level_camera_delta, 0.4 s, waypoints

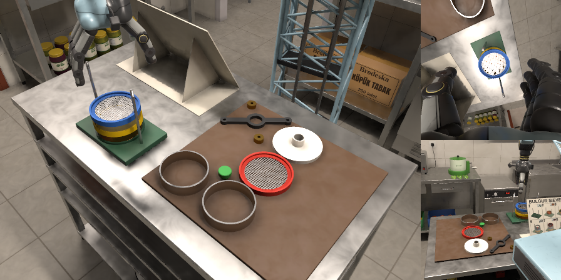R -228 463 742, -1 100 -1, -92 -1 -40, 150, tips 0 -88 176, 30 85 178, 0 85 178, -30 85 178. Base. Camera 718, 0 69 72, 100 1 0

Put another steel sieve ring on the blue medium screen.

R603514407501488500501t500500500i500500500m500501500r500500500 B500500500
